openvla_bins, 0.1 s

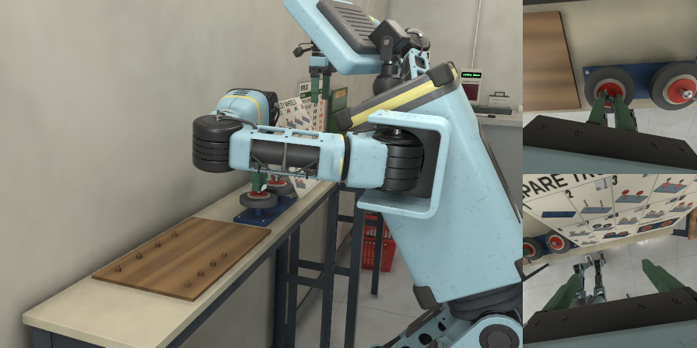R 179 -234 1522, -2 97 24, 38 -21 90, 110. L -6 30 1291, -2 97 24, 62 -17 76, 17. Base. Camera 421, 2 -97 -24

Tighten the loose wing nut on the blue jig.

128 128 128 128 128 128 255 128 128 128 128 129 128 111 128 128 128
